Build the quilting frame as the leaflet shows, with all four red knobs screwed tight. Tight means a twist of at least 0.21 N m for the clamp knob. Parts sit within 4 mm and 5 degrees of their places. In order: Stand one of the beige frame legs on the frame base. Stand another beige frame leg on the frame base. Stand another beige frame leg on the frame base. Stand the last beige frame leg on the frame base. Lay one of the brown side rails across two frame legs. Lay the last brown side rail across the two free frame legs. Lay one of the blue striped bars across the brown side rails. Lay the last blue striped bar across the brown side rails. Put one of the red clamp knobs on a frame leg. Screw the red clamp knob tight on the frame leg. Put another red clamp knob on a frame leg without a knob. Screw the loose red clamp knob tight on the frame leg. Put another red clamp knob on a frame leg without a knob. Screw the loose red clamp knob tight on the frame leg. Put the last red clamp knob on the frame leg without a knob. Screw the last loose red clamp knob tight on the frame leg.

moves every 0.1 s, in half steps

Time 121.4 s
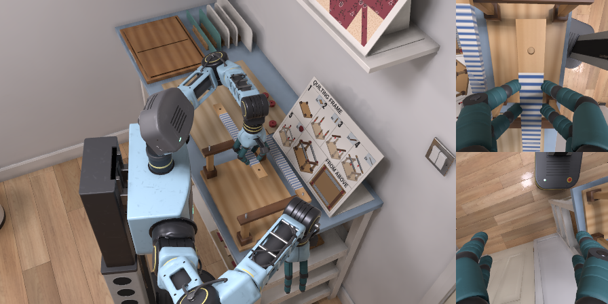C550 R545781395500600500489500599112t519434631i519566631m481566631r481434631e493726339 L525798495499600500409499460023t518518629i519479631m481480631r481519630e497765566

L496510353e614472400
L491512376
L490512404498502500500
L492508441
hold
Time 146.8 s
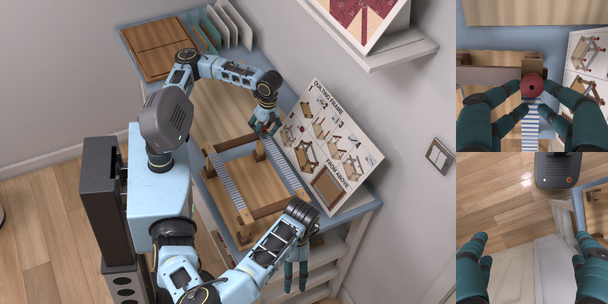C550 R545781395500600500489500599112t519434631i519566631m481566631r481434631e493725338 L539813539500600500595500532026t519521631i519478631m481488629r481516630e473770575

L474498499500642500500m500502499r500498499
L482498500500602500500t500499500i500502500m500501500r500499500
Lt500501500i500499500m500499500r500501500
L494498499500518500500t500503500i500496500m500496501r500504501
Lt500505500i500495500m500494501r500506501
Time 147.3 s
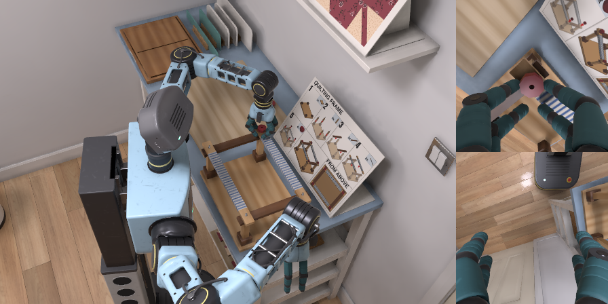C550 R545781395500600500489500599112t519434631i519566631m481566631r481434631e493725338 L536813539500600500594500467029t519522631i519477631m481487629r481517630e470769576

Lt500509500i500492500m500486502r500511501
Lt500506500i500495500m500487501r500510501
Lt500503500m500489501
Lr500504500
Lm500497500
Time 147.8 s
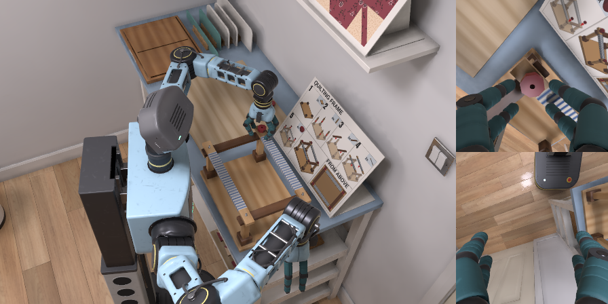C550 R545781395500600500489500599112t519434631i519566631m481566631r481434631e493725338 L536813539500600500594500466043t519529631i519471631m481473631r481527631e469769576

L500498498500492500500m500498500
L506498499500452500500r500501500e512498499
L514498498500406500500
L520498500500370500500
L522500504500356500500
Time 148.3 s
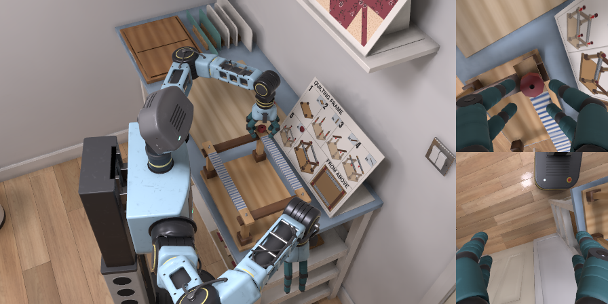C550 R545781395500600500489500599112t519434631i519566631m481566631r481434631e493725338 L538813539500600500600500508043t519529631i519471631m481471631r481529631e472769576

L519500508500352500500
L517500512500350500500
L512498515500350500500
L510498519500350498500
L506498523500350498500
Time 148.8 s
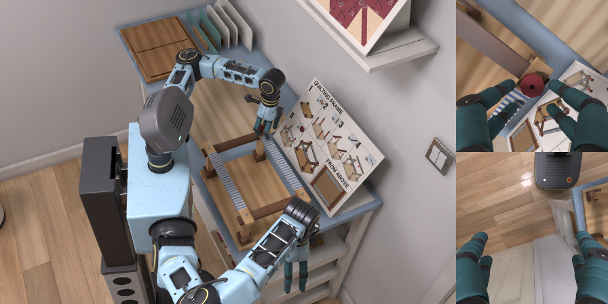C550 R545781395500600500489500599112t519434631i519566631m481566631r481434631e493725338 L542813541500600500539500592043t519529631i519471631m481471631r481529631e474770575

L499498524500350500500e492492503
L493500523500352500500e488490503
L490498521500352500500
L486498519500352500500
L480498514500350500500
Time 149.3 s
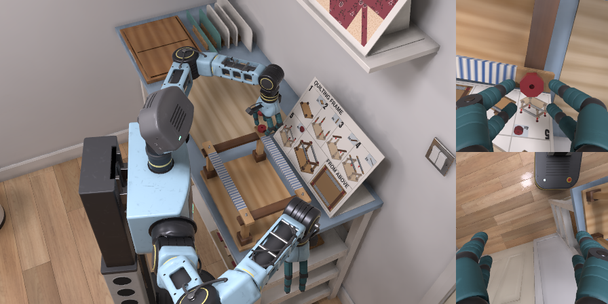C550 R545781395500600500489500599112t519434631i519566631m481566631r481434631e493725338 L541813546500600500436500577043t519529631i519471631m481471631r481529631e471769576

L477500512500350500500
L475500507500350500500
L475500503500350500500
L476498497500352500500
L477498491500352500500
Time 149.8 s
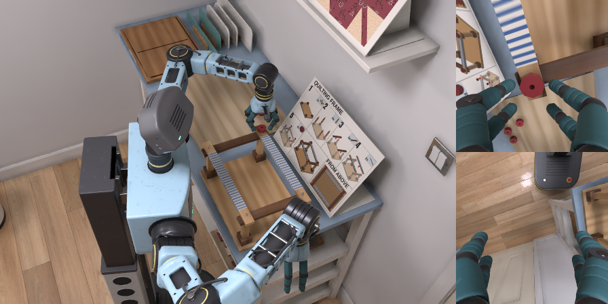C550 R545781395500600500489500599112t519434631i519566631m481566631r481434631e493725338 L536813548500600500402500479043t519529631i519471631m481471631r481529631e466767576

L477498487500352500500
L480498482500350500500
L484498480500350500500
L488500477500350500500
L495500475500350500500
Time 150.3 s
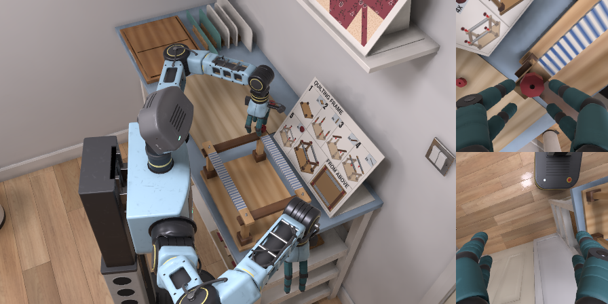C550 R545781395500600500489500599112t519434631i519566631m481566631r481434631e493725339 L533813544500600500473500404043t519529631i519471631m481471631r481529631e464767577

L499500476500350500500
L504498478500358498500
L504498484500400498500
L501498490500446500500
L498500496500482500500
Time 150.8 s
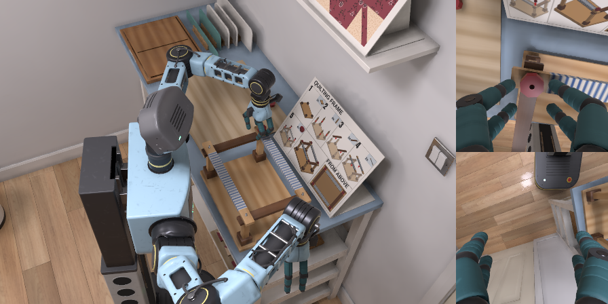C550 R545781395500600500489500599112t519434631i519566631m481566631r481434631e493725339 L533813541500600500556500417043t519529631i519471631m481471631r481529631e466768576

hold
hold
L498498500
Lt500490500i500506500m500510500r500490500
hold
L498500500t500495500m500505500r500495500
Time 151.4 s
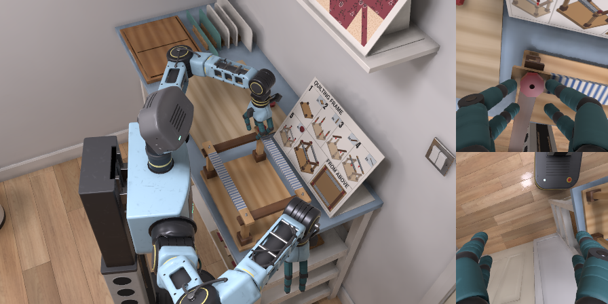C550 R545781395500600500489500599112t519434631i519566631m481566631r481434631e493725339 L533813540500600500558500418032t519522631i519474631m481477631r481523631e467768576

Lt500497500i500506500m500504500r500496500
L498500504500526500500t500499500i500502500m500501500r500499500
L495500511500574500500t500493498i500509497m500509497r500491497
L492500517500616500500t500486495i500519493m500519493r500481493
L494500521500640500500t500482493i500526489m500525489r500475489
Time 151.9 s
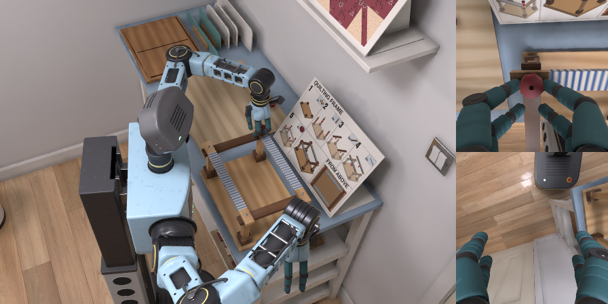C550 R545781395500600500489500599112t519434631i519566631m481566631r481434631e493725338 L533813541500600500537500407026t519520631i519478631m481483630r481517630e465767576

L498498522500648500500t500484494i500523491m500516493r500484493
L504498523500650500500t500487496i500520493m500506498r500495498
L508498521500650500500t500490497i500515495m500500501r500500501
L514498518500650500500t499493498i500511497m500497502r500503502e506498501
L517498514500650500500t499495499i500508498m500495502r500505502e512500501
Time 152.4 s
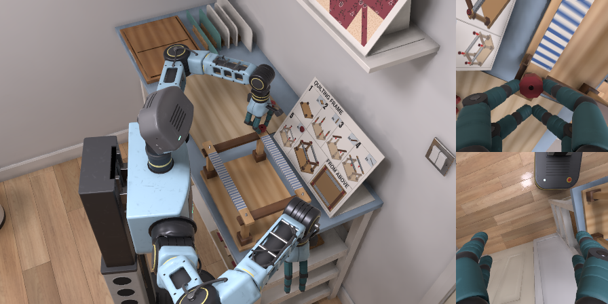C550 R545781395500600500489500599112t519434631i519566631m481566631r481434631e493725339 L534813546500600500428500430025t519519631i519478631m481493627r481507627e464767576

L519498510500650500500t500496499i500506498m500494502r500506502e518502500
L522498504500650500500t500496499i500505499m500494502r500507502e520508500
L522498498500650498500t500497499i500504499m500494502r500506502e524508499
L523498494500650498500i500504499e526508497
L519498490500650498500t500496499i500506498m500498500r500501500e525506497
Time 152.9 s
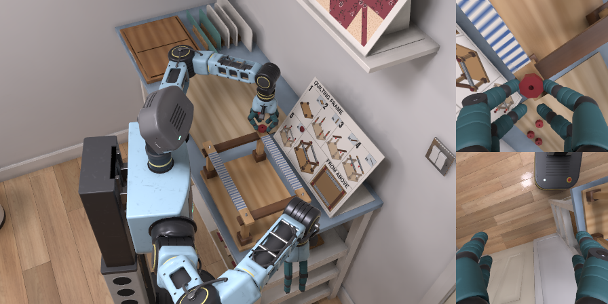C550 R545781395500600500489500599112t519434631i519566631m481566631r481434631e493725338 L539813548500600500405500531026t519520631i519478631m481485630r481515630e468768576

L516498486500650500500t500494499i500508498m500503499r500497499
L514498481502650500500t500493498i500511497m500505498r500495498
L509498477500650500500t500492498m500506498r500495498
L505498474500648498500t500494498i500509497m500502499r500498499
L499498474500648498500t500495499i500507498m500499501r500501501
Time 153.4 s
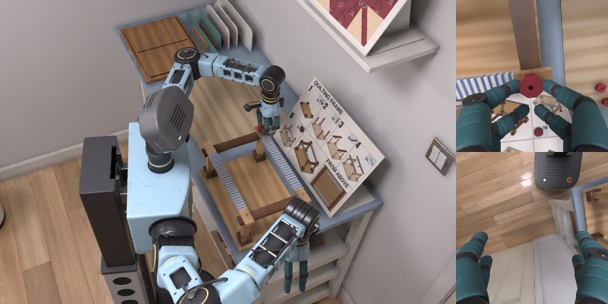C550 R545781395500600500489500599112t519434631i519566631m481566631r481434631e493725338 L542813544500600500484500599025t519519631i519478631m481489628r481511628e473769575

L495498475500650498500t500496499i500506499m500496502r500504502
L488498477500650500500t500497499i500504499m500495502r500505502
L484500480500650500500
L482500482500650500500t500498499i500503499m500496501r500503501
L477498487500650500500r500503500
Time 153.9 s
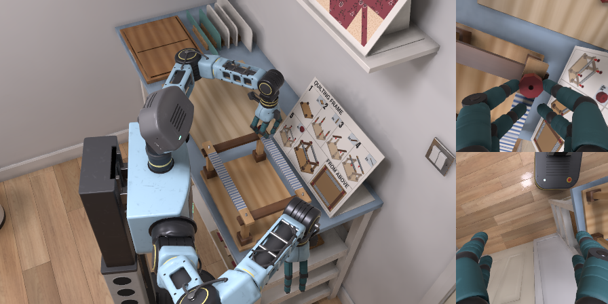C550 R545781395500600500489500599112t519434631i519566631m481566631r481434631e493725338 L540813540500600500580500560026t519520631i519477631m481485630r481515630e473770575

L475498491500650500500t500497500i500506499m500500499r500500499
L474498497500650500500t499494498i500510497m500505498r500496498
L478498500500624500500t500497499i500505499m500503499r500497500
L486498500500576500500t500500499i500499500m500499501r500501501
Lt500503500i500497500m500495501r500505501
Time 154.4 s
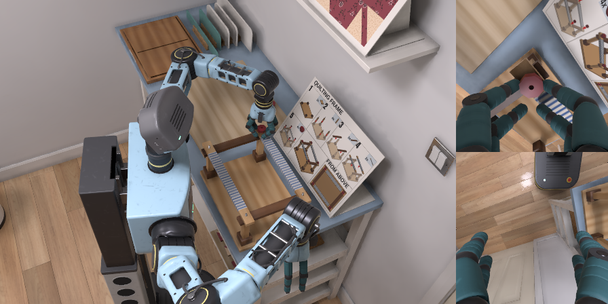C550 R545781395500600500489500599112t519434631i519566631m481566631r481434631e493725338 L536813539500600500595500469027t519521631i519477631m481486629r481514630e470769576

Lt500504500i500495500m500493501r500507501
L498500500500502500500t500509500i500491500m500488501r500512501
L498500500t500507500i500495500m500489501r500510501
Li500498500r500508501
hold
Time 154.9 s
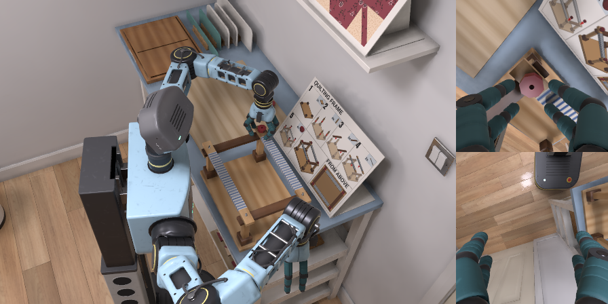C550 R545781395500600500489500599112t519434631i519566631m481566631r481434631e493725338 L536813539500600500594500465043t519529631i519470631m481473631r481526631e470769576

L502498498500474498500e504494500
L510498497500428500500
L516498498500384500500m500499500r500501500
L520498500500360500500
L519498506500352500500
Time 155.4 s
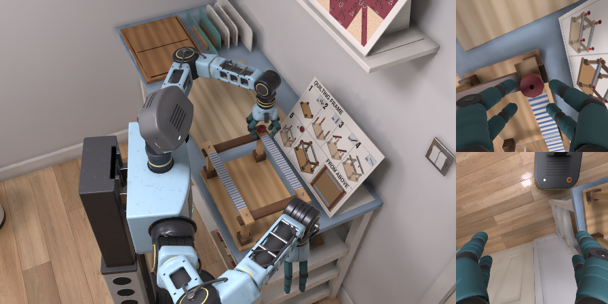C550 R545781395500600500489500599112t519434631i519566631m481566631r481434631e493725338 L538813539500600500598500518042t519529631i519471631m481471631r481528631e472769576

L519498510500352500500
L516500516500350500500
L512500517500350500500
L508500521500350500500
L502498522500352500500
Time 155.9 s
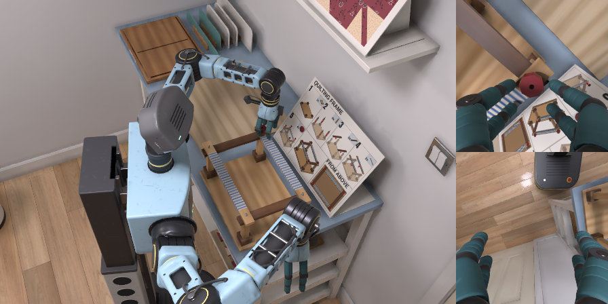C550 R545781395500600500489500599112t519434631i519566631m481566631r481434631e493725338 L542813542500600500530500596042t519529631i519471631m481471631r481529631e474770575

L497498524500352500500e492490503
L492498521500350500500
L488498521500350500500
L482500518500350500500
L480498514500352500500
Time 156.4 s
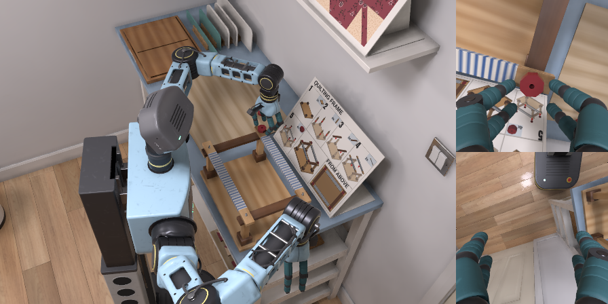C550 R545781395500600500489500599112t519434631i519566631m481566631r481434631e493725338 L541813546500600500437500578042t519529631i519471631m481471631r481529631e470768576

L477498510500352500500
L475498503500352500500
L474500499500350500500
L475500493500350500500
L477500491500350500500
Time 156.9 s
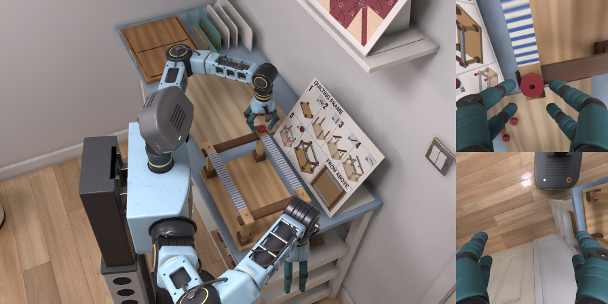C550 R545781395500600500489500599112t519434631i519566631m481566631r481434631e493725339 L536813548500600500402500480042t519529631i519471631m481471631r481529631e465767576

L479498486498350500500
L482498482498350500500
L486498478498352500500
L490500477500352500500
L497500475500352500500
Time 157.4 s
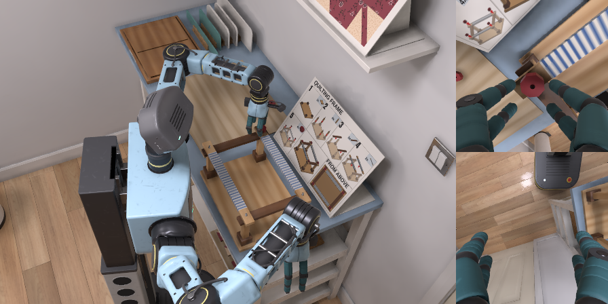C550 R545781395500600500489500599112t519434631i519566631m481566631r481434631e493725339 L533813544500600500482500402042t519529631i519471631m481471631r481529631e464766577

L503500476500350500500
L504498480500376500500
L502498486500422500500
hold
hold
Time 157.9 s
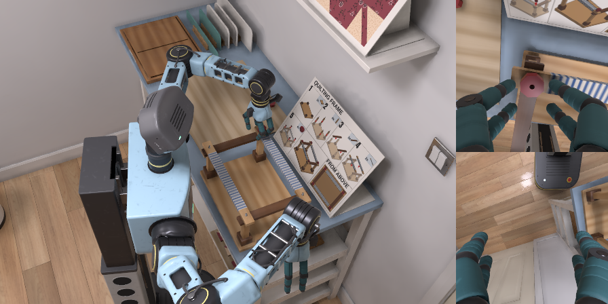C550 R545781395500600500489500599112t519434631i519566631m481566631r481434631e493725339 L533813540500600500556500417042t519529631i519471631m481471631r481529631e466768576

hold
hold
L500500500500498500500t500494500i500505500m500505500r500495500
L500502500500496500500t500490500
Lt500495500i500505500m500505500r500494500
L498500500500506500500t500495500i500505500m500505500r500494500
